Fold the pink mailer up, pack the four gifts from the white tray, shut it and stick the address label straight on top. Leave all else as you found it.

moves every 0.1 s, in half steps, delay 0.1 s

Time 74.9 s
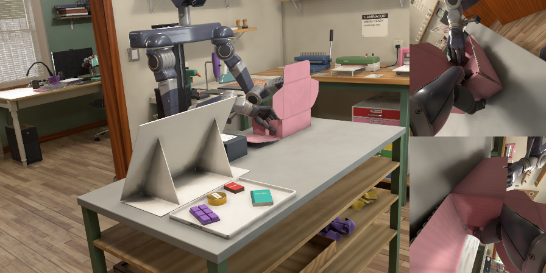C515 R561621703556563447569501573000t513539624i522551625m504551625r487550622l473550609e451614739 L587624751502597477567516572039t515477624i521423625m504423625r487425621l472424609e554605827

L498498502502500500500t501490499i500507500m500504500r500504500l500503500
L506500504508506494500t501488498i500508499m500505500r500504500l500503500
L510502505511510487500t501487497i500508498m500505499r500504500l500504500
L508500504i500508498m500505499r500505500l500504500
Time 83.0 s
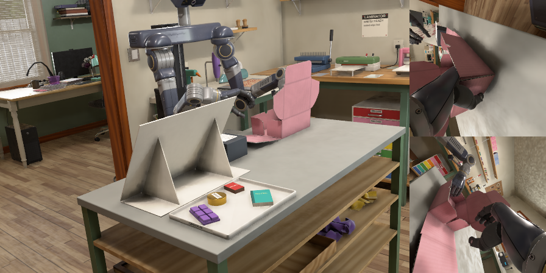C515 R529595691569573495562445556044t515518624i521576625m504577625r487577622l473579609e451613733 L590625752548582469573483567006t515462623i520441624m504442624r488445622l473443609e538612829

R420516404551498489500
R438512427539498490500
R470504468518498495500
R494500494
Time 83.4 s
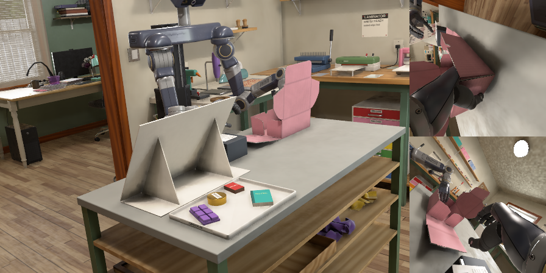C515 R514598675574564519556425536046t515516624i521577625m504577625r487577622l473580609e453610723 L590625752548582469573483567006t515463623i520442624m504442624r488445622l473443609e538612829

R502500502500500502500
hold
hold
R500500504498506500500 L502510504492500506500
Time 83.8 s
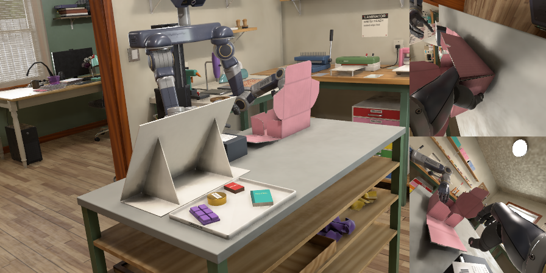C515 R514598675574565520556425535046t515516624i521577625m504577625r487577622l473580609e453609722 L590625752548582469573483567006t515463623i520442624m504442624r488445622l473443609e538612829

R500500504496510498500 L504510506483500515500
R500500504 L506510508479500519500
L506510508479502519500
R500500502 L506512508479502519500t500491497r500501500
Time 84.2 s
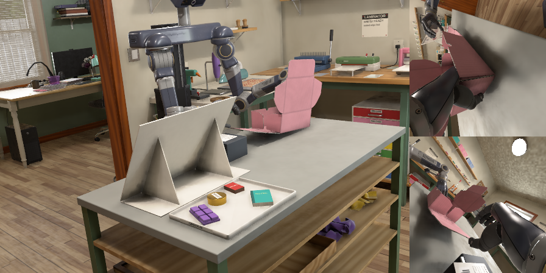C515 R514598675575564516557425534046t515516624i521577625m504577625r487577622l473580609e452610724 L590625753539583459573499568006t515462623i520442624m504442624r488444622l473443609e537612830

L504512506479500519500
L504512506479500517500
R506502508 L504512506481502517500m500501500r500502499
R534512534 L502510504487502511500
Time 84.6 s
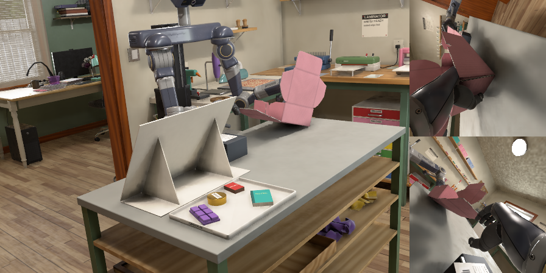C515 R514598675575564516557425534046t515516624i521577625m504577625r487577622l473580609e452610724 L591625754527580447572519566006t515462623i520441624m504442624r488444622l473443609e536612830

R562524565 L500510502
R570530576
R562530571i500501500m500501500r500501500 L498510500500500498500
R538514542 L496510498508500492500e496500506
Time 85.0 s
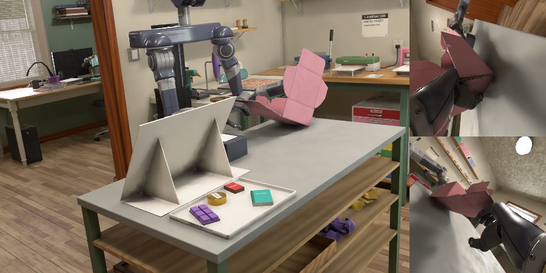C515 R527604688575565516557426534046t515516624i521577625m504577625r487577622l473580609e451613734 L591625754524579444572524565006t515462623i520441625m504442624r488445622l473443609e536612830

R515498517498498500500t500499500i500501500m500501500r500502500l500501500 L494508496515500483500
R505490510m500501500 L492508492519500481500t501492498i501506499
R507486512500496500500t500498500i500502500m500503500r500502500l500502500 L492510492519500481500
R513484513500496502500 L494512494519500479500
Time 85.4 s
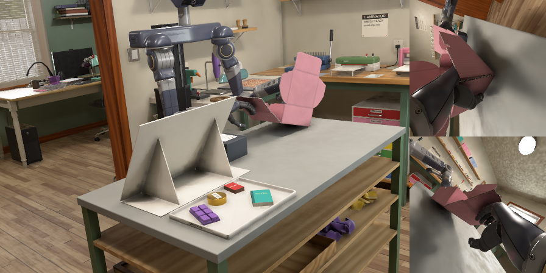C515 R531604693574565516557426536047t515516624i521578625m504578625r487579622l473581609e450614737 L591625753533582453574508567006t515463623i520441625m504442624r488445621l473443609e537612831

R521482515498496502500t500497500i500503500m501504500r500502500l500502500 L494512494521498479500t500492498i500504499
R523484519498494502500m501504500l500502500 L494514496521498481500t499493498i500503499
R523484523498494502500t500497500i500503500m501506500r500503500l500503500 L496514496519500481500t499494498m500499500
R523484525498494502500m500505500 L498512498513500487500t499495498i501502500
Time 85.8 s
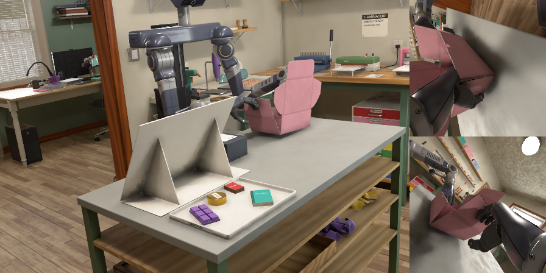C515 R536600697572567519557427539054t515513624i521581625m505582625r487582622l473584609e452613735 L590625752547582466573485567006t515463623i520442624m504442624r488446621l473443609e538612830

R528484528498494502500t500497500i500503500m500505500r500503500l500503500 Lt499496498
R532486530498492502500i500503500m499502500 Lt500495498
R532490530498492504500i501504500m499500500 Lt500493498
R519494519498496502500m500498500 Lt500492498m500501500
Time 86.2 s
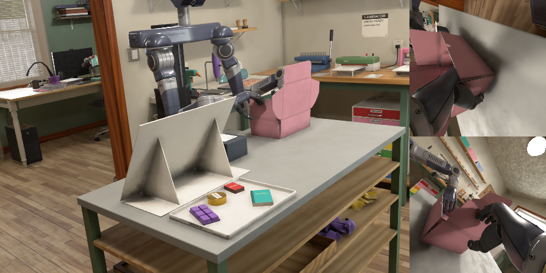C515 R542597703570568522556429543059t514510625i521582625m504586625r487584622l473587609e453613734 L590625752549581468573483567007t515464623i521442625m504441624r488446621l473443609e538612830

R506498508i501503500 Lt500491498i500502500
Rm500499500
Lt500493498
R502500504t500498500i500503501m500501500r500502500l500501500 Lt499495498i500501500m500499500
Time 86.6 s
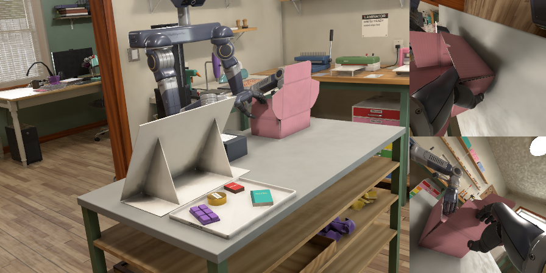C515 R543597704569569522556429544060t515510625i521585625m504585625r487584622l473587609e454613734 L590625752549581468572483567006t515463624i521442625m504442624r488446621l473443609e538612830

R513502521500498502500 Lt499496498
R524506541498496504500t500497500i499504500m500502500r500502500l500502500 Lt499497499i501500500
R533516546498494506500l500501500 Lt500496499
R536528542498492508500t501498500i500505499m500502500r500502500 Lt500493498i501501500
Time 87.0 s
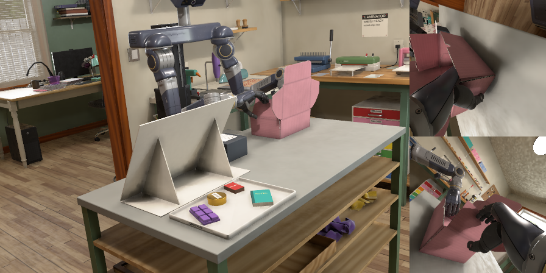C515 R547598710568570523556431545063t514508625i520586626m504586625r487586622l473589609e454613735 L589625752549581468573483567007t515464623i521442625m504441624r488446621l473443609e538612830

R532536532495492512500m500502500l500501500 Lt500492497i500501500
R524542527489492517500 Lm500501500
R519544521481492525500t500499500i501501500
R517546515478490531500i501495500m500496500r500497500l500496500 Lt500492498i500502500
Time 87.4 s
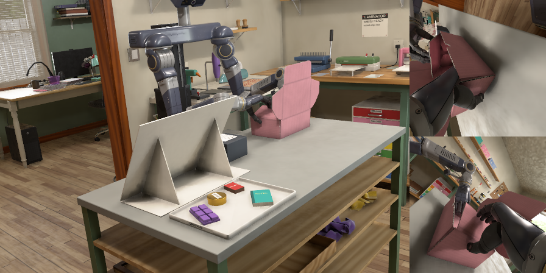C515 R553607716555581521562443554072t514503624i521591625m504588625r487588622l472590609e457612733 L590625752549581468572483567007t515463623i521442624m504442624r488446621l473443609e538612830

R513548509478490531500t501502500i501494500
R508548504480492529500t501502500i500490500m500492500r500493500l500493500
R502546496481496527500t502509501i500498501m501500500r500496500l500498500 Li501501500
R493544490481498525500t501510501m500501500l500499500 L502512502t500494498m500499500
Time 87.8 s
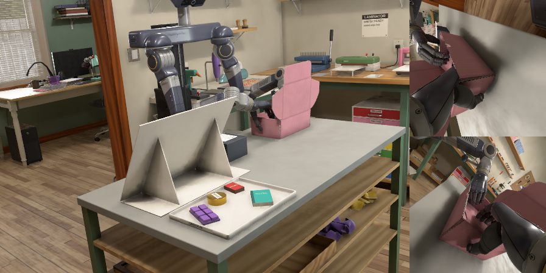C515 R554617717537592511568465564065t514503624i521584625m504583625r487583622l473584609e461610729 L590625752549581468572483567006t515463623i520442625m504442624r488446621l473443609e538612830

R489534487481496521500t501510500i500497500m500499500r500497500l500497500 Li501500500
R489524487481494517500 Lt500495498
R493514488483492515500t500504500i500494500m500496500r500496500l500497500
R500498502500500500500t500505500i500494500m500495500r500495500l500496500 L500500500500500500500t500493498
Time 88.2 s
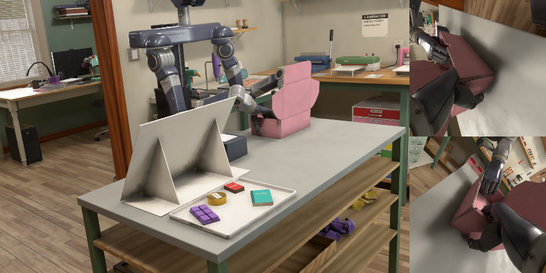C515 R551624714523597499569485571053t515514624i521583625m504582625r487580622l473581609e463609727 L590625752549581468572483567007t515464623i521442624m504441624r488446621l473443609e538612830

Rt500505500r500495500l500496500
Rt500506499i500494499m500495499r500496500l500495500 Li500502500l500501500
Rt500505499i500494499m500495499r500495500l500496500 Lm500501500
Rt500507499i500493500m500495500l500496500 L498502502
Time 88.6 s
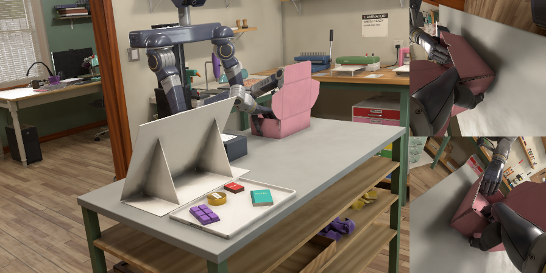C515 R552623714524597500570483570044t515518624i521578625m504577625r487575622l473576609e463609727 L590624752549581468572483567007t516463623i521441625m504441624r488445621l473443609e538612830

Rt500508499i500494500m500496500r500496500
R494502494494496504500t501510499i500494500m500496500r500497499l500497500 L498506502
R487504487487490511500t501512498i500494499m500496500r500497499l500497500 L496510504502500500500t499495498
R489504487489490511500t501511498i500492499m500495499l500496500 L496512504t499495499
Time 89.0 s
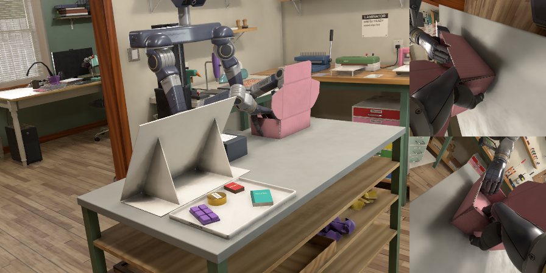C515 R551624713521598498568487572033t516525624i521573625m504573625r487571622l473572609e464608727 L590624752549581468572483567006t516463623i521442625m504442624r488445621l473444609e538612830

R494500492496496504500t500509498i499491498m500494499l500496500 L496512504502502502500t500496499i500501500
R496498498500500498500t500507498i499490498m500494499r500499500l500496500 L498512504t500495499
R496498496502500496500t500507498i499489498m500493499 L498512504t500496498m500499500
R496498494504500498500t501508498i500488498m500493499r501498500l500498500 Lt500496499
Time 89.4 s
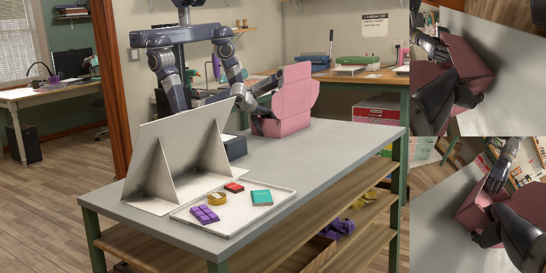C515 R550624712520598495566490575023t516532622i521571625m504570625r487569621l473568609e465607725 L590625752548582468573483566007t515464624i520442625m504442624r488446621l473444609e538612830

R494498492t501509497m500492498l500498500 L498512506t500497499
Rt501511497i500487497m500492498r500498500 Lt500495498
Rt501511497i499486497m500491498r500498500l500498500 Lt501494498i501501500
Rt501512497i499485497r500497499
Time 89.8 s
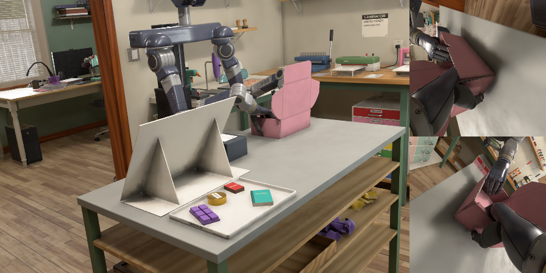C515 R550624711520598497566489575019t516535622i521569625m504569625r488568621l473565609e464607725 L589625752548582468573483566007t515464623i520442625m504441624r488446621l473444609e538612830

Rt501513495i499485496m500491497l500498500 Lt501492498i501502500m500501500
Rt501515495i500485496m501491497r500498500l500497500
Rt501516494i500485496m501491497 L498512506502500500500
Rt502516494r500499500 Lt500493498
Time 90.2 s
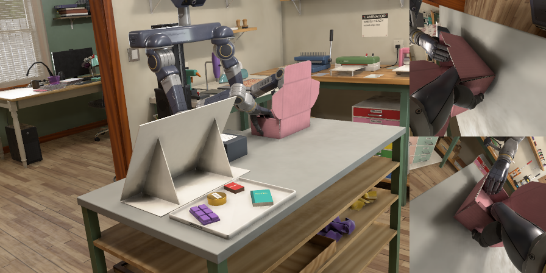C515 R549624711520598497566489575012t516537622i521565625m504564625r488565621l473563609e464607725 L590625752548582468573483567006t515463623i520442625m504442624r488446621l473444609e538612830

Rt502518493i499486496m500492498r500498500l500498500 Lt500494498i501501500
Rt502518493i499487496m500493498r500497499l500497500 Lt500495499
Rt501513495i499491497m500495499r500499500 Lt500496499i501500500m500499500
Rt501513495i499491497m500495499r500499500 Lt500497499
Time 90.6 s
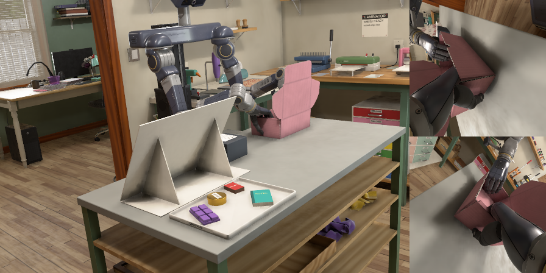C515 R549624710520598497566489574004t516540621i521560624m504560624r488563621l473561609e464607725 L590625752548582468573483567007t515464624i520442625m504442624r488446621l473444609e538612830

R500496504t502515494i499490497m500494499r500499500
Rt502518492i499488496m500494498r500498500 L498512504t500498499
Rt503522489i499487495m500493497 Lt500496499
Rt503523489i500487495r500498500l500498499 Lt501493498i501501500
Rt503524488i500485495m500492497r500498500 Lt501492498m500501500
Rt503523489i500486495
R502496504491502490500t501511496i499493498m500496499l500499500 L500506506496500504500t500497499i500501500
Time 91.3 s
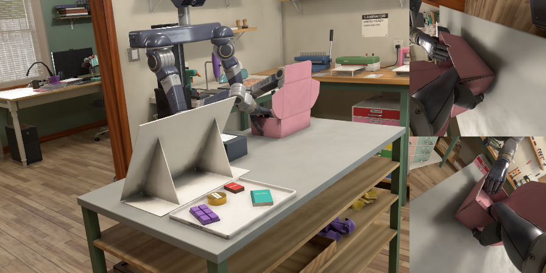C515 R549624711520598497566489574004t516540622i521559625m504559625r488560621l473560609e464607725 L590625752548582468573483566007t515464624i520442625m504441624r488446621l473444609e538612830

R502492508477504475500t500500499i499501500m500501500r500501500l500501500 L504498506489500511500t500501500i499500500m500499500
R498490508464504466500t500499500i499502500m500502500r500503500l500502500 L506490506481502517500t500502500i500498500m500497500r500498500l500498500
R494492508458506466500 L504486506477502521500t500501500i500498500
R494502506466504474500 L502492506483500517500r500498500l500498500
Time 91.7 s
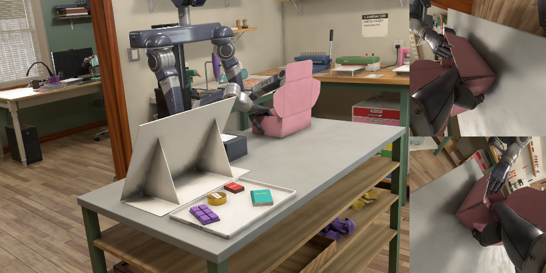C515 R550622711535592481566491575007t516538622i521560625m504560625r488561621l472561609e458611731 L590624753541582461574495567010t515466624i520442625m504441624r488445621l473443609e538612830

R496512502481502485500r500499500 L500504502
R496518498492500492500i500499499 L498514500
R496526500m500499499 L498520500
R496534500t500501499i500499499r500499500 L500526500
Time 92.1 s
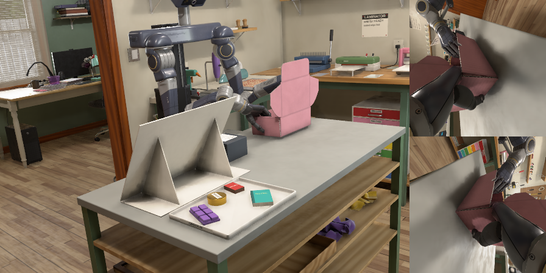C515 R550622712546582466566494575008t516538622i521561625m504561625r488562621l472562609e451614738 L590623753535582455574505567012t515467624i520440625m504439624r488443621l473441609e537612830

R496540498 L500532500
R496538496t500503499i500499500 L502534500t500499499
R496536496t500494502i500504501m500502501r500501501l500502500
Rt500498502i500502501m500501501r500497501l500498500
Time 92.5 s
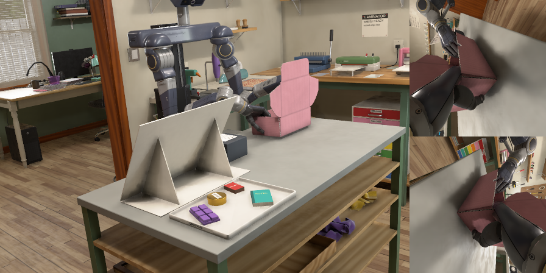C515 R550623712545582466567494574008t515537622i521560624m504560624r488561621l472562609e451614738 L590624753534584457573505568013t515467624i520440625m504439624r488443621l473441609e538611830

Rt501502500i500499500m500499500
Rt501506498i500496499r500502500l500502500
Rt500497501i500500501m500501500l500504500
Rt500495502i500502501 Lt501501501i501498501m500499501r500498500l500498500
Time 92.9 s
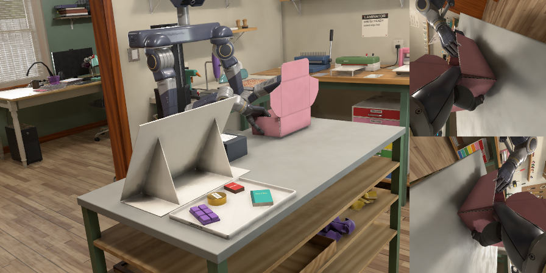C515 R550623712544583466568494573009t516536623i521560624m504560625r488561622l472562609e451614738 L590624753533584458573505568013t515467623i520440625m504439624r488443621l473441609e539611830

R496530494r500501500l500501500 L504524498i501498500r500495500l499494500
R496524494 L504514500r500495500
R493518490 L498506494
R487512483 L491500486l500499500
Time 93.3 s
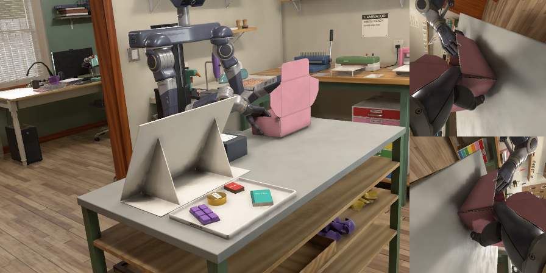C515 R550623712544583466568494574016t515531625i521562625m504562625r488563622l473565609e451614737 L590624754533584458573505568015t515468624i521439625m504438625r488439621l472437609e539612830

R474510469496494494500 L477498477494498494500
R464510458498492494500 L460500468
R457508450498492496500 L450500461496496496500
R455508442500492496500 L447502457496494498500
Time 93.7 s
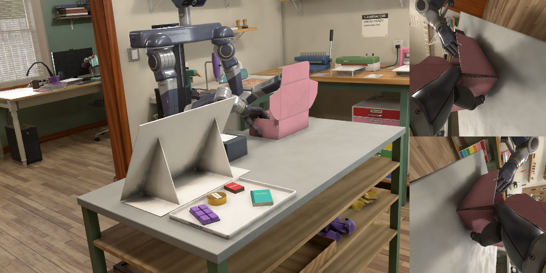C515 R547623707545583466566495575016t515531625i521562625m504562625r488563622l473564609e450614737 L586623749535583457572505569015t515468624i521438625m504438625r488438621l473435609e535613829

R461508446500492496500 L454502461498494498500
R467510456500492498500 L462502468
R474510469 L473502478498498500500
R483510481 L485502487t500501500i500499500m500499500r500499500l500499500
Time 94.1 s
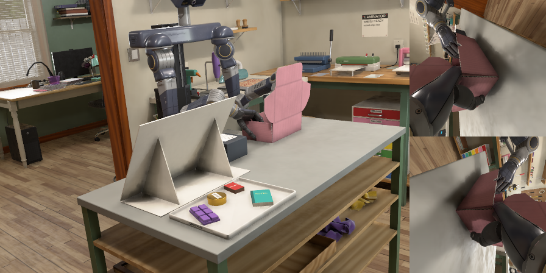C515 R539623697547582468562495578016t515531625i521562625m504562625r488563622l473564609e450614735 L576623741538582458570505572015t515468624i521438625m504438625r488438621l473435609e530614827

R489506489t500492500i500508500m500509500r500508500l500509500 L492498492t500509500i500491500m500491500r500491500l500491500
R492498492t500494500i500506500m500506500r500506500l500506500 L496492496t500506500i500494500m500494500r500494500l500495500
R494480496t500493499i500507500m500507500r500507500l500507500 L498476500t500508500i500492500m500492500r500492500l500493500
R494454500t500495499i500505500m500504500r500505500l500504500 L496458502t500505500l500496500
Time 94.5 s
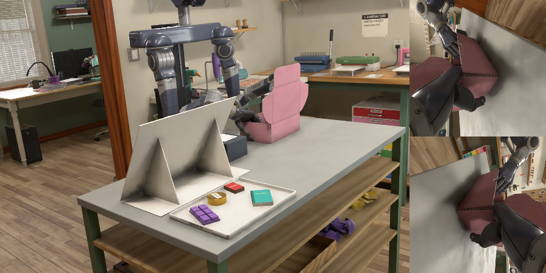C515 R537623695547582468562495578026t515526625i521568625m504568625r488568622l473570609e450614735 L574623739538582458569505572027t515474624i521432625m504432625r488432621l473429609e529614827

R492430506t500496500l500504500 L496436504r500496500
R491416511502502500500t500499500i501500500m500501500r500500499l500501500 L496418504500498500500t500501500i499500500m501500500r500499500l500499500e564482500
R486416509506512502500t500496500i500503500m500504500r500503500l500504500 L496416506500492504500t500503500i500497500m500497500r500497500l500497500
R480428505510522501500t500499500i500501500m500501500r500501500l500501500 L496426508502484508500t500501500i500499500m500499500r500499500l500499500
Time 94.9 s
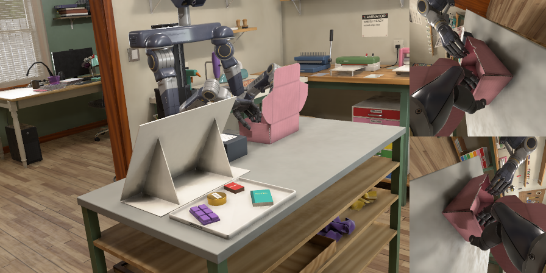C515 R535609695548582468562494578035t515522624i521572625m504572625r488572622l473574609e454612730 L574609739538582458569505573035t515478624i521428625m504428625r487427622l473426609e539612827

R478448501516534503500t500494500i500506500m500506500r500506500l500505500 L496444508503474514500t500505500i500494500m500494500r500495500l500495500
R478472497520544505500t500499500i500501500m500501500r500501500l500501500 L496464508503462520500t500501500i500499500m500499500r500499500l500499500
R476488495522552507500t500494500i500506500m500506500r500506500l500506500 L498480508503456522500t500506500i500494500m500494500r500494500l500494500
R476496493524556507500t500499500i500501500m500501500r500501500l500502500 L501492510503452524500t500501500i500499500m500499500r500499500l500498500
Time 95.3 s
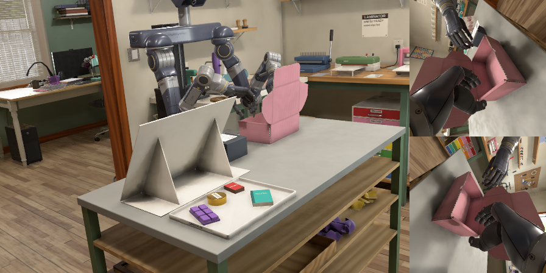C515 R531597695537587467580488559043t515518624i521576626m504576625r488576621l473578609e456611727 L573596741537587467552510585042t515481624i521424625m504424625r487424622l473422610e547609825

R476498493526556507500t500493500i500507500m500507500r500507500l500507500 L503498510505448526500t500507500i500493500m500493500r500493500l500494500
R476498493526556507500t500499500i500501500m500501500r500501500l500502500 L503498510505448526500t500501500i500499500m500499500r500499500l500498500
R477496491524556507500t500493500i500507500m500507500r500507500l500504500 L503498510503448526500t500508500i500493500m500493500r500493500l500495500
R477496489524556505500t500499500i500500499m500501500r500501500l500503500 L503498510503448526500t500501500i500500501m500499500r500499500
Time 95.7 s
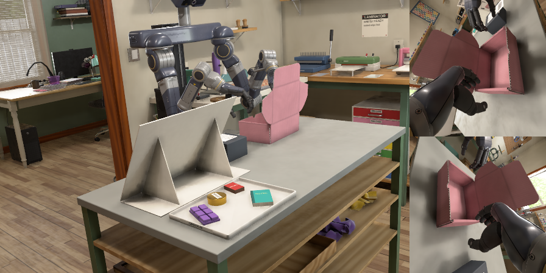C515 R525597694519595474597485517052t515513624i521581626m504581625r488581622l473584609e456611730 L574596744529594484514513598052t515486624i521420625m504419625r487419622l473417610e547609822

R477496491524556505500t500493500i500507500m500507500r500507500l500504500 L503498512505450526500t500508500i500493500m500493500r500493500l500496500
R477496491526556507500t500499500i500501500m500501500r500501500l500504500 L505496512505450526500t500501500i499500500m500499500r500499500l500497500
R477498491526556507500t500494500i500507500m500506500r500506500l500504499 L505498512505448526500t500506500i500494500m500494500r500494500l500496499
R475498491524556507500i500504500 L505500510505448526500t500504500l500497499
